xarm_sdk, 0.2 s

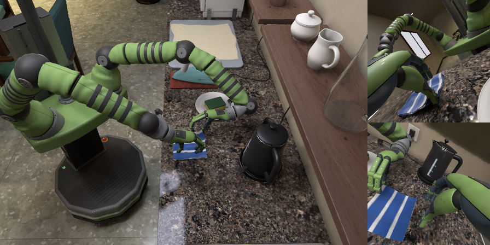R 681 155 110, 2 17 -98, 73 67 13, 56, tips 15 6 146, 23 76 144, 7 77 144. L 608 310 39, -29 -55 -78, 43 65 -63, 53, tips 15 -7 146, 23 -75 144, 7 -75 144. Camera 1096 -303 991, -45 47 -76, 72 70 1
right.set_servo_cartesian([681.5, 155.2, 110.2, 172.2, -6.3, 133.5])
right.set_gripper_position(401)
right.move_thumb(14.7, 5.7, 146.0)
right.move_index(23.1, 76.0, 143.8)
right.move_middle(6.6, 76.8, 143.9)
left.set_servo_cartesian([608.3, 309.9, 38.5, -141.3, 2.5, 149.0])
left.set_gripper_position(379)
left.move_thumb(14.7, -7.2, 145.9)
left.move_index(23.1, -74.7, 143.9)
left.move_middle(6.5, -75.1, 144.0)

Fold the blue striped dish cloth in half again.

right.set_gripper_position(400)
right.move_thumb(14.8, 6.3, 146.2)
right.move_index(23.0, 75.6, 143.7)
right.move_middle(6.5, 76.9, 143.9)
left.set_servo_cartesian([610.9, 314.1, 37.9, -142.2, 2.5, 149.0])
left.set_gripper_position(386)
left.move_thumb(14.6, -6.8, 145.4)
left.move_index(23.1, -74.8, 143.9)
left.move_middle(6.5, -75.2, 143.9)
